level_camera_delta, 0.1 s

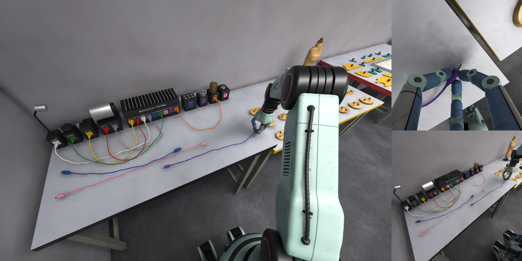R 355 644 575, 0 100 0, 66 0 -75, 12, tips 0 -18 148, 10 6 147, -10 6 148. Base. Camera 681, 0 75 67, 100 0 0

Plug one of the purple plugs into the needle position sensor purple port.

R493500503500489501488t500506498i500497500m500497499
